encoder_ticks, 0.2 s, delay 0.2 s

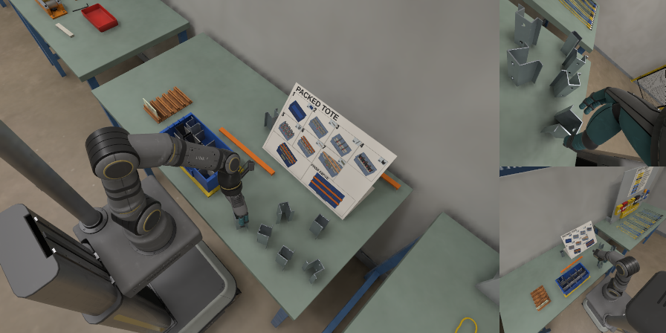R joints -19 0 -33 137 -35 53 122, 305 -139 112, 7 16 -98, -38 -91 -17, 52, tips 12 7 104, 18 72 105, 3 71 105. Torso joints 585. Base. Camera 61 -450 1031, 36 39 -85, 74 -67 0
1837,2043,1671,3607,1655,2652,3432,52,12,7,104,18,72,105,3,71,105,585,0,0,2048

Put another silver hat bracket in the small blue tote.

1840,2086,1672,3621,1659,2599,3449,52,12,7,104,18,72,105,3,72,105,585,0,0,2048
